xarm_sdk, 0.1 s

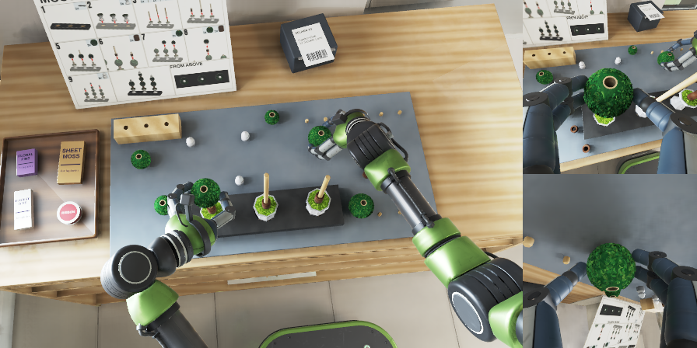R 670 1 41, 26 43 -87, -85 53 0, 53, tips 0 -36 146, 12 34 147, -12 35 146. L 497 277 221, 77 -20 -61, -26 -97 0, 50, tips 0 34 145, 12 -34 147, -12 -33 146. Camera 230 193 1082, 33 -3 -94, -11 -99 -1
right.set_servo_cartesian([669.7, 1.2, 40.9, 179.7, 30.0, -122.0])
right.set_gripper_position(358)
right.move_thumb(0.0, -35.6, 145.6)
right.move_index(11.5, 34.4, 146.5)
right.move_middle(-11.5, 34.7, 146.4)
left.set_servo_cartesian([496.9, 277.4, 221.2, -179.8, -52.6, -15.2])
left.set_gripper_position(339)
left.move_thumb(0.0, 33.8, 145.3)
left.move_index(11.5, -33.7, 146.7)
left.move_middle(-11.5, -33.5, 146.5)

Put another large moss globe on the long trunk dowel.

right.set_servo_cartesian([670.0, 1.3, 40.7, 179.7, 30.0, -122.0])
right.set_gripper_position(254)
right.move_thumb(0.0, -34.2, 145.6)
right.move_index(11.5, 31.5, 146.5)
right.move_middle(-11.5, 34.2, 147.0)
left.set_servo_cartesian([496.8, 277.5, 221.3, -179.8, -52.7, -15.2])
left.set_gripper_position(239)
left.move_thumb(0.0, 26.8, 143.6)
left.move_index(11.5, -26.9, 145.7)
left.move_middle(-11.5, -26.7, 145.5)
